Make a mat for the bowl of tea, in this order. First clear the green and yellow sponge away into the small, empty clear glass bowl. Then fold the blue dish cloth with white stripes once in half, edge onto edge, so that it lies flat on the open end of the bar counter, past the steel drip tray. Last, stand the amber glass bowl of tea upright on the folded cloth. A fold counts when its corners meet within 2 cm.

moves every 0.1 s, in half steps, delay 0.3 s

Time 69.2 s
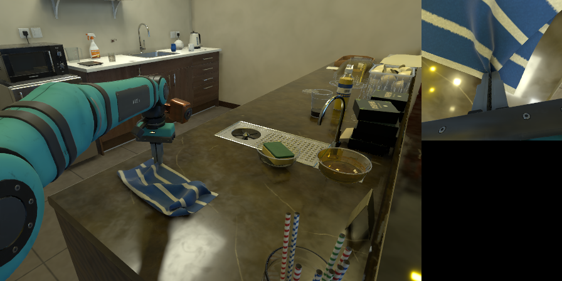C526 R456605426500600500401500513003

hold
hold
hold
hold
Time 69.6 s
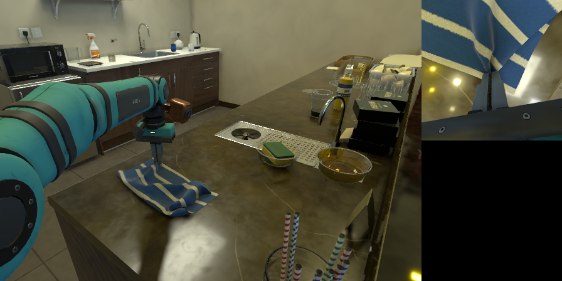C526 R456605426500600500401500513003

hold
hold
hold
hold
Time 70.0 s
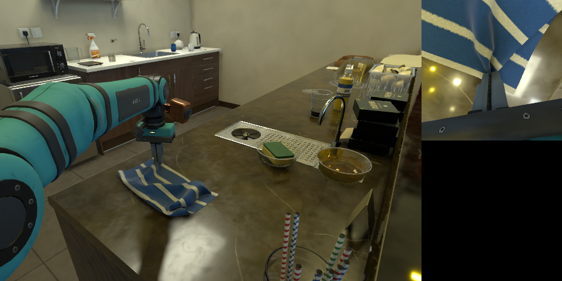C526 R456605426500600500401500513003

hold
hold
hold
hold
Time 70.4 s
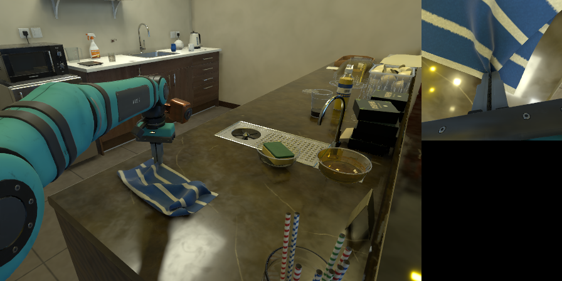C526 R456605426500600500401500513003

hold
hold
hold
hold
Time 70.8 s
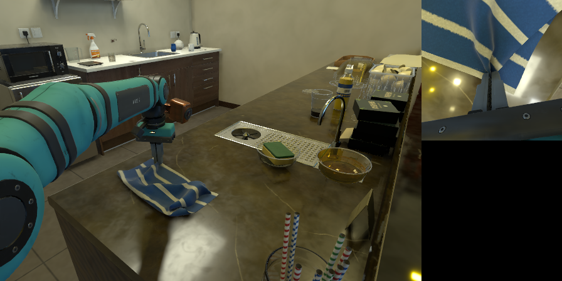C526 R456605426500600500401500513003

hold
hold
hold
hold
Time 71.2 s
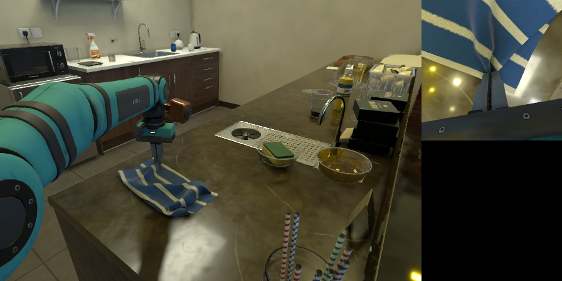C526 R456605426500600500401500513003

hold
hold
hold
hold
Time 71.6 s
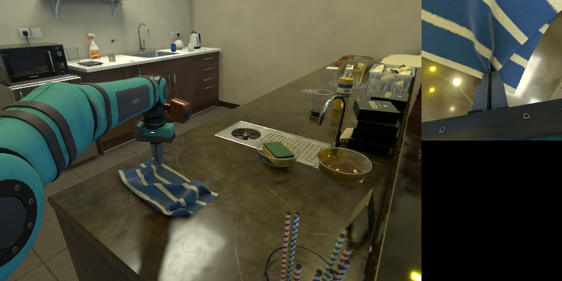C526 R456605426500600500401500513003

hold
hold
hold
hold
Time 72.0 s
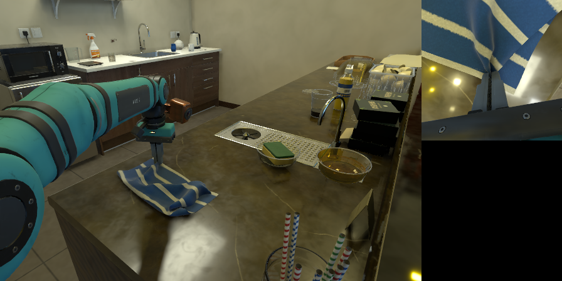C526 R456605426500600500401500513003

hold
hold
hold
hold
